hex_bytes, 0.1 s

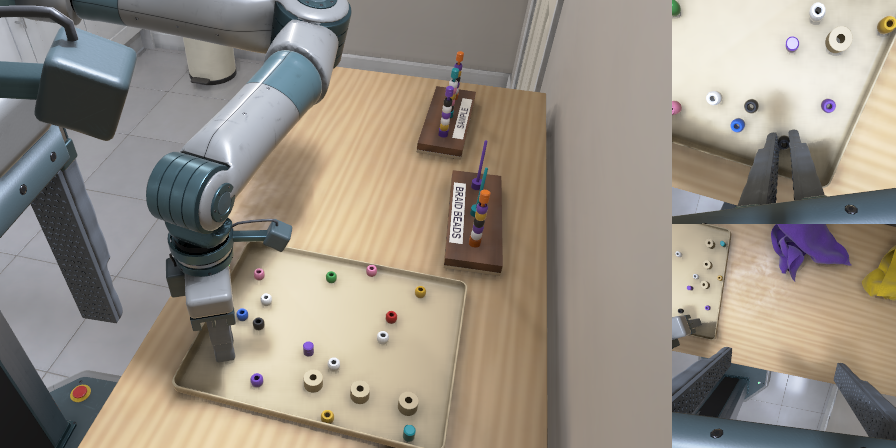R -161 286 170, 0 100 0, -18 0 -98, 128. L -145 637 461, 0 100 1, 21 1 -98, 14. Base. Camera 655, 0 68 74, 100 0 0

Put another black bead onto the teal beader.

80080080080080080000080D7FC77F800800800FFF800800800
